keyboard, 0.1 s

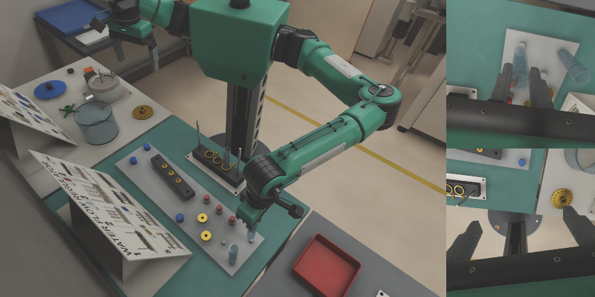R -239 466 741, 0 100 0, -91 0 42, 110. L 96 706 358, 0 100 0, -67 0 -75, 23. Camera 826, 2 75 66, 100 -2 0

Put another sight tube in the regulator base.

L> a10 r7 w18 x23
